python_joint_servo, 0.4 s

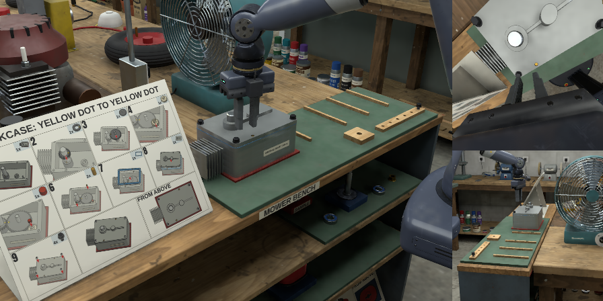R joints -19 38 74 0 68 49, 536 167 154, 1 0 -100, -49 -87 -1, 24. Torso joints 528. Base. Camera -48 1046 653, 52 -71 -48, -81 -59 0
arm.servo_j([-0.336, 0.658, 1.290, 0.001, 1.182, 0.851])
arm.gripper.move(0.024)
torso.move(0.528)
base.move(0.000, 0.000, 0.000)

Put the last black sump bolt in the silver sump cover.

arm.servo_j([-0.245, 0.547, 1.451, 0.001, 1.136, 0.718])
